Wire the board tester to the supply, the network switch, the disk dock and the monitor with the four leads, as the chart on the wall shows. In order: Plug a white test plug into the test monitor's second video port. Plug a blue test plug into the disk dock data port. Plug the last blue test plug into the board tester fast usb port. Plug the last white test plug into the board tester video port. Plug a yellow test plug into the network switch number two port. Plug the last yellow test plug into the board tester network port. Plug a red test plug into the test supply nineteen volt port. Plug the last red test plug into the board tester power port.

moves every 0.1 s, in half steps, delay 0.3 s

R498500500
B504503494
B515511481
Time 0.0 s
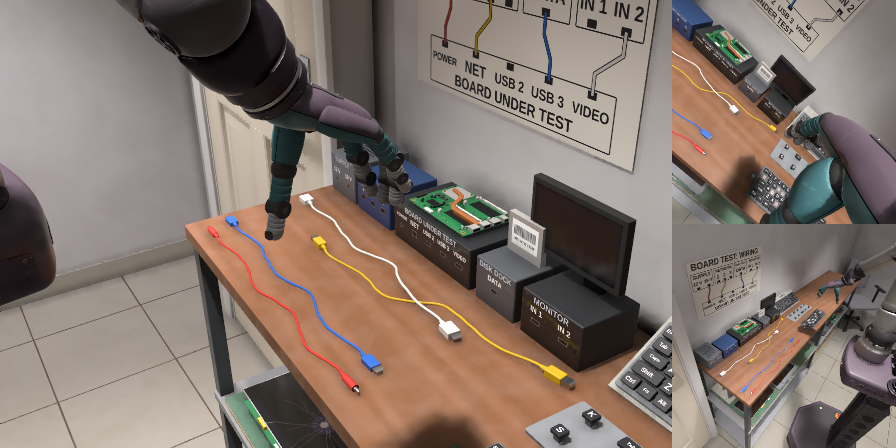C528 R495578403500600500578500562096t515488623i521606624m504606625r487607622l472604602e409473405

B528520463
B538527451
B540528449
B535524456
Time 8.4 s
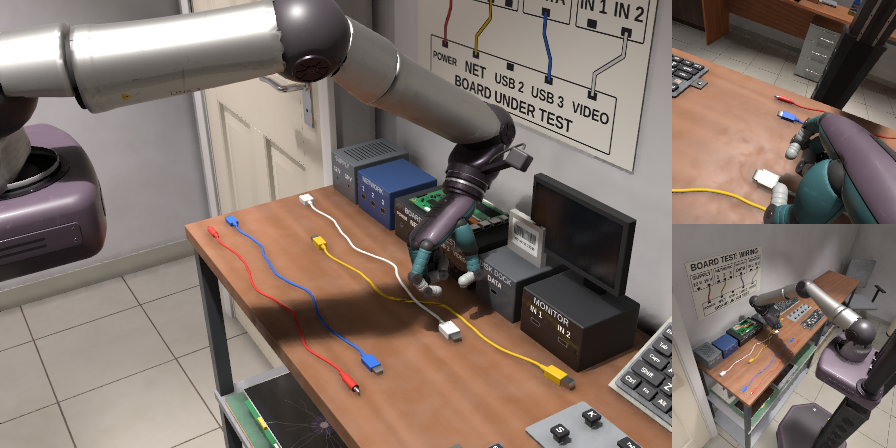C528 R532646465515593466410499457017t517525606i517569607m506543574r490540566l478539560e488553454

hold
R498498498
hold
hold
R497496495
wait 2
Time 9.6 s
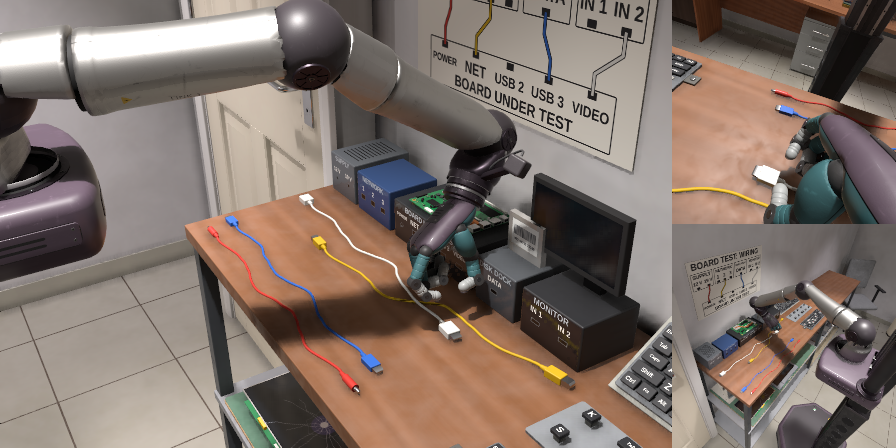C528 R532648465515593466409500459017t517525606i517569607m506543574r490540566l478539560e488554454

R490562488
R493548494
R496532497
R498520498
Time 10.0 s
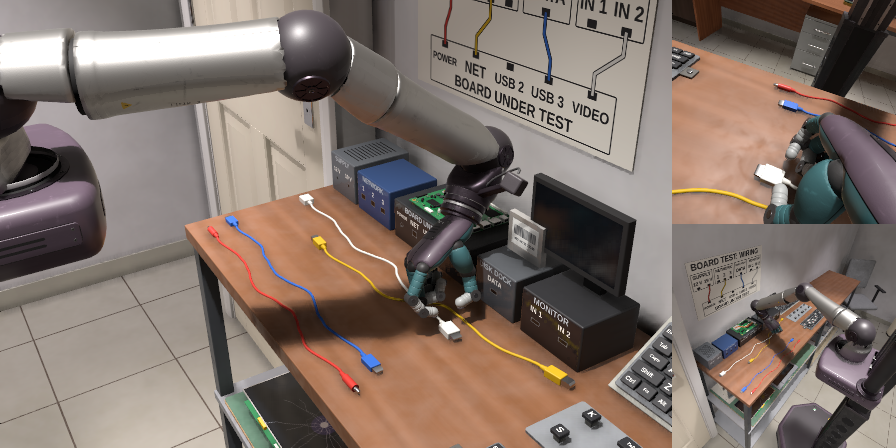C528 R531655463515593466409500459017t517525606i517569607m506543574r490540566l478539560e488557454

R498514498
hold
R498504498
hold
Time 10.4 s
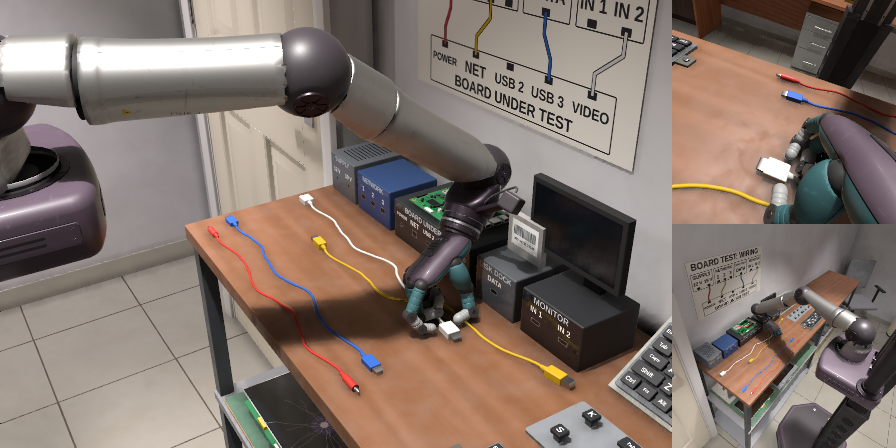C528 R530660463515593466409500459017t517525606i517569607m506543574r490540566l478539560e488562454

Rt500500501
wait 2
Rt500505501i500496501
hold
R496500497i500495500
Rt500503500i501495500
Ri501495500
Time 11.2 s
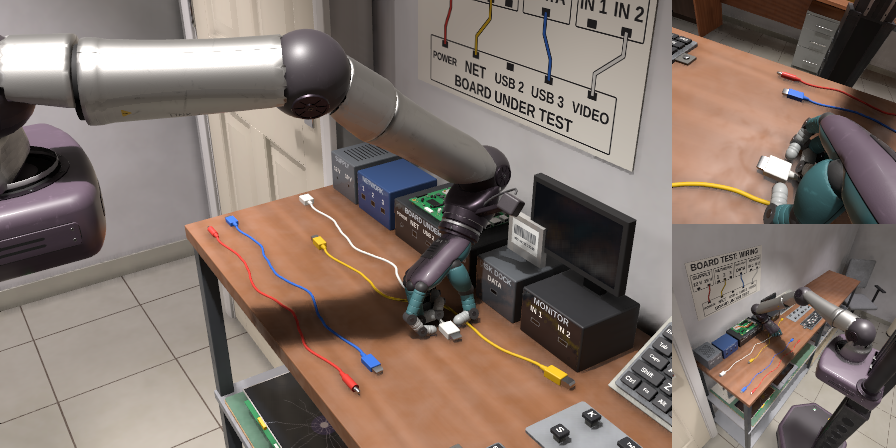C528 R531661463516593466409501459016t517525606i517568607m506543574r490540566l478539560e488563455

Rt499498500i500495500
Rt499499500i500499500
Rt500508497i501492496m500500498r500501498l501500499
Rt501517492i503485491m500500497r500500497l501500497
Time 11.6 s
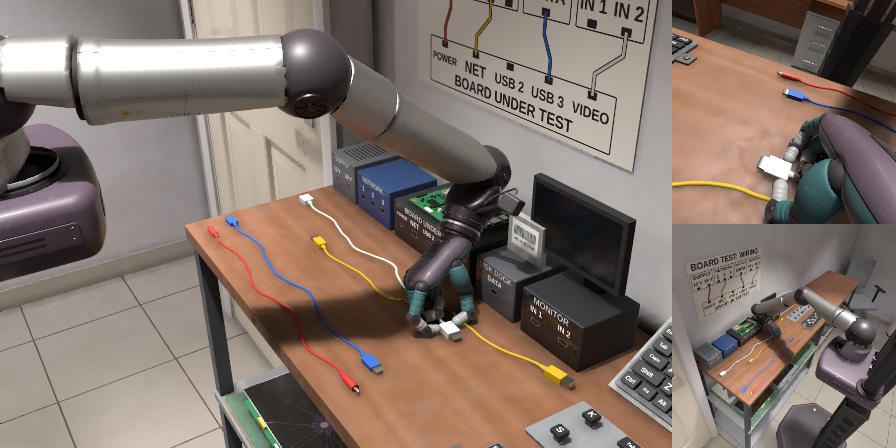C528 R531660463516593466409500459009t518529607i518562608m506543574r490540566l478539560e488562454

Rt502523488i504480487m500500497
Rt502523488m500500497r500500497l501500497
Ri502479486m500500497r500500497l501501497
R498500498m500500497
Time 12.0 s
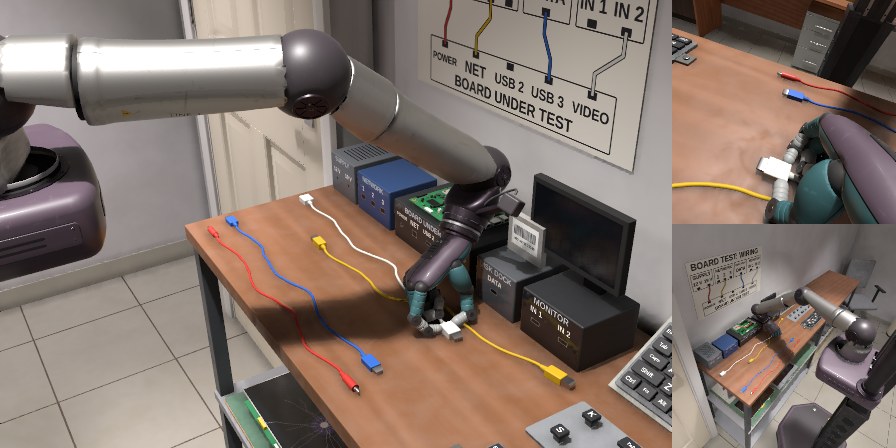C528 R531661463516593466409500459007t518529606i519560608m506543573r490540565l479539559e488562454

Ri503478485m500500497r500500497l500500498
Rt502523487i504478485m500500497l500500498
hold
Rm500500497r500501497l500501498
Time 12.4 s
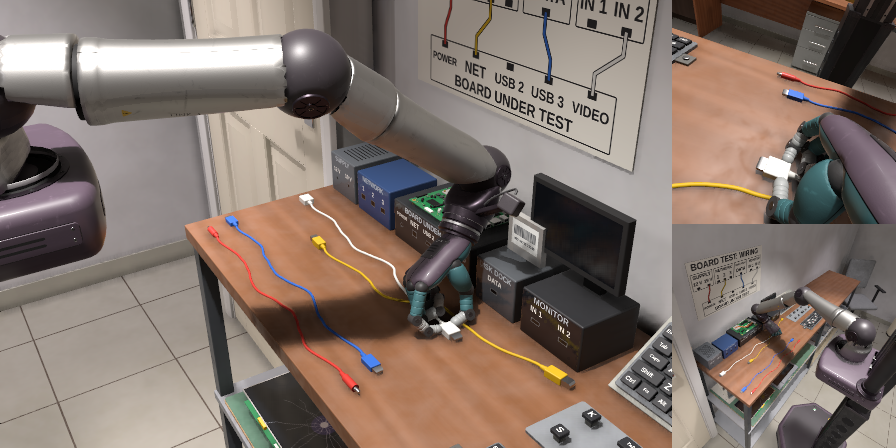C528 R530660463515593466409500459006t518531607i519561608m506544569r490540561l479540555e488562454

hold
R498494498500498500500
R499480496500494500500m500501498r500501499l500501499
R500468492500488500500
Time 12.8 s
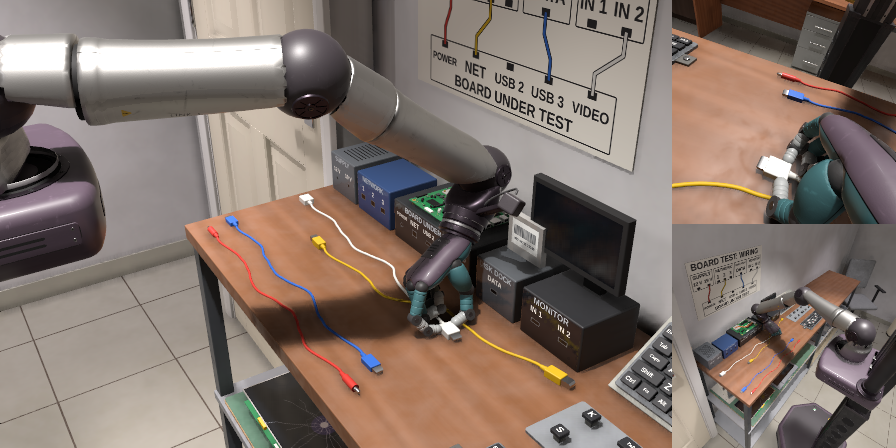C528 R531660463515593466409500459006t518531607i518561608m506544566r490540559l479540553e488563454

R502460488500478500500t501519489i504480488r500501499l500501499
R503462484500468502500t501515492i503484491m500501498r500501498l500501499
R506470481500458502500t500511494i502488493
R509476477498454502500i501488493m500501499r499501499
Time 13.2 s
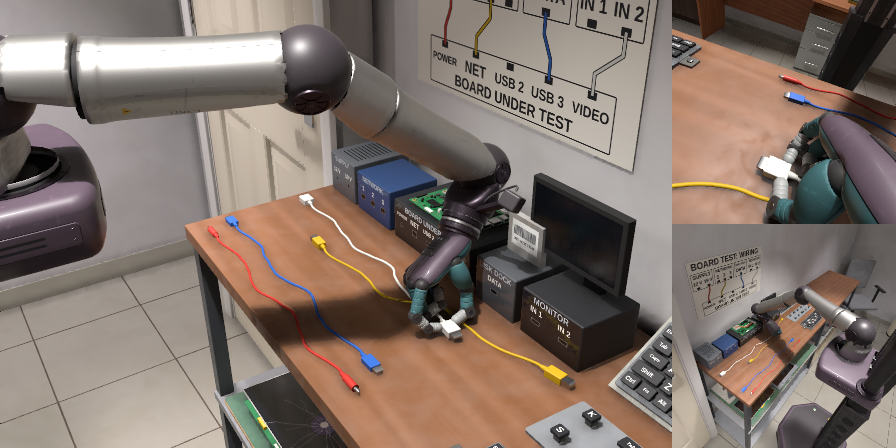C528 R531659462516593466410500457007t518531607i518561609m506544563r490541557l478541551e488560454

R511482476498450502500t501511495m500500501r499501500
R513486474498448502500
R516490473500448502500
R518492471500448502500
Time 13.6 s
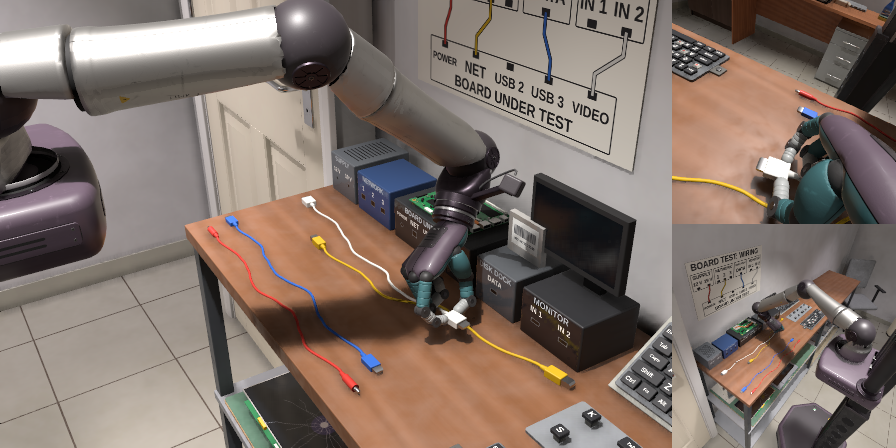C528 R532654460522593470419499441007t517531607i518561609m506545561r490542555l478542550e489552452

R521494468500448500500
R523494468500448500500
R523494468500448500500
R524494470498448502500
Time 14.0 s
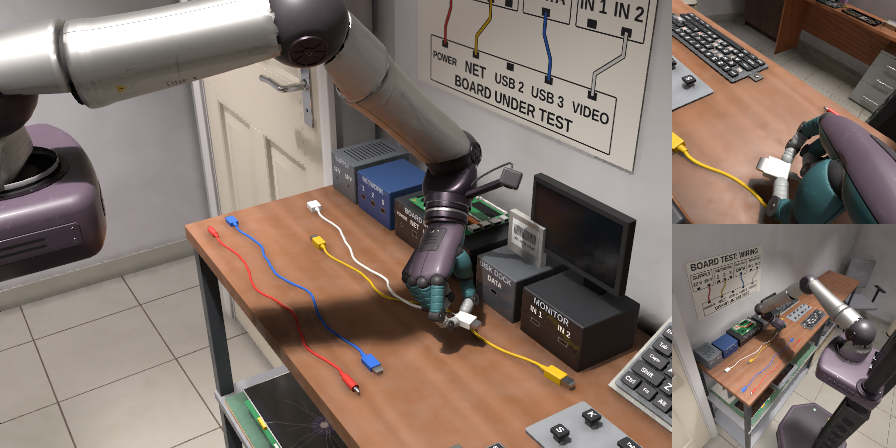C528 R535652456528593476438498421007t518531607i519561609m506545562r490543555l478542550e488546450

R527496467498448500500
R530496463498446500500
R528498461500446500500
R526498461498448500500
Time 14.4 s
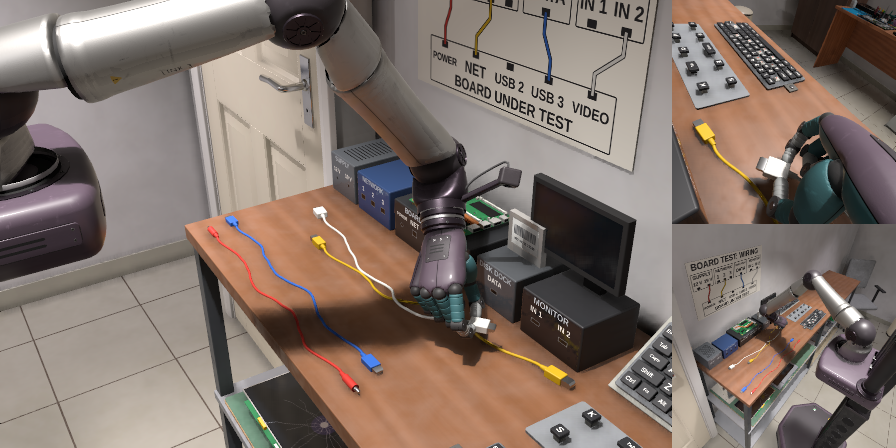C528 R539652452534593484462498408007t518531607i519561609m506545562r490543555l478542550e487540446

R525500460500448500500
R524500462498448500500
R524500462500448500500
R524500464498448500500
